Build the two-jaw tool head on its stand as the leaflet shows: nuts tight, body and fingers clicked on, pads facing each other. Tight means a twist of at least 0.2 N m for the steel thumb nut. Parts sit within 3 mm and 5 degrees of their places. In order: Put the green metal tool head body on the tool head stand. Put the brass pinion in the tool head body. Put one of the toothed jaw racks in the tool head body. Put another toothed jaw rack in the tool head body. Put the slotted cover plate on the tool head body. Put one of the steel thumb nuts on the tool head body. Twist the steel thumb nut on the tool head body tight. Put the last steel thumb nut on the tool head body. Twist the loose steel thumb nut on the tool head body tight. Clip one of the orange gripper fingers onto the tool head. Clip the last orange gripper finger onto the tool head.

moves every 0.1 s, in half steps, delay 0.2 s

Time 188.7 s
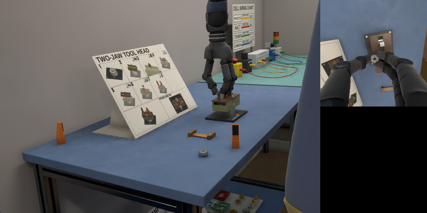C514 R549574569500600500568500427013t500481676i515517678m485516678e647450539

hold
R499496497
R500494496
R500492496
R500490496
hold
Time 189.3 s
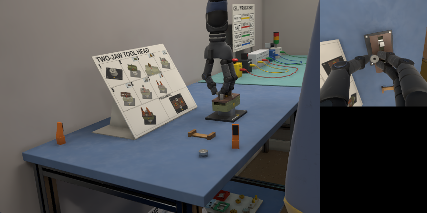C514 R549573569500600500568500427018t500479677i515519678m485518678e648450539

hold
hold
Rt500505500i500495500m500495500
hold
Rt500500501i500495500m500495500
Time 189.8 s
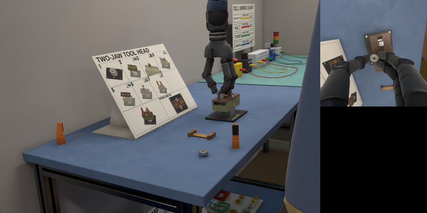C514 R549573569500600500568500427018t500479677i515519678m485518678e648450539

Rt500502499i500498499m500499499
Rt500505497i500496498m500498498
Rt500509496i500495497m500496498
Ri500494497m500495498
Rt500506498i500496498m500497499
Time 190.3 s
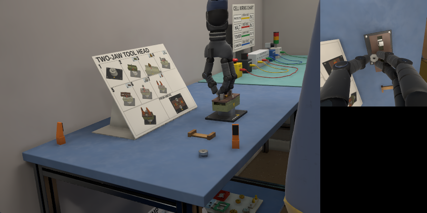C514 R549572569500600500568500427014t500480677i515517679m485515678e648450538

Rt500504499
Ri500498500
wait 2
R499498497500516500500
R499498497500532500500
R499498497500542500500
R499498497500548500500
